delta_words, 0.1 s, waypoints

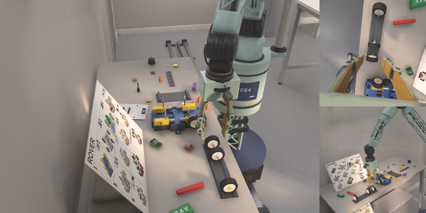R 182 704 822, 0 100 0, -99 0 -11, 75. Base. Camera 798, -2 58 81, 100 3 0

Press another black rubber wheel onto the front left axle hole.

R right 1 down 1 near 1 cw 1 B487500500
